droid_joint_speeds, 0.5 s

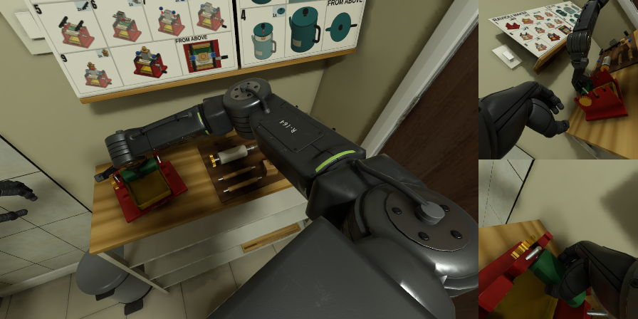R joints 83 18 -104 80 47 -63 79, 617 -40 88, 0 -5 -100, 100 -1 0, 36, tips 12 15 104, 18 63 105, 3 64 105, -10 64 102, -23 61 92. L joints 75 62 -85 95 133 -30 -59, 569 185 199, 23 -39 -89, -45 77 -45, 20, tips 12 -23 104, 18 -56 105, 3 -55 105, -10 -56 102, -23 -58 92. Torso joints 740. Base. Head -38 50. Camera 116 -46 606, 51 -40 -76, -62 -79 0

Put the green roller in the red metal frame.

[0.00, -0.01, -0.03, -0.02, 0.01, 0.03, 0.01, 0.73, -0.002, -0.059, 0.029, 0.002, 0.035, 0.012, -0.001, 0.016, 0.004, 0.000, 0.007, 0.002, 0.000, 0.003, 0.001, 0.00, 0.00, 0.00, 0.00, 0.00, 0.00, 0.00, 0.75, 0.000, 0.000, 0.000, 0.000, 0.000, 0.000, 0.000, 0.000, 0.000, 0.000, 0.000, 0.000, 0.000, 0.000, 0.000, 0.000, 0.000, 0.000, 0.000, 0.00, 0.00]
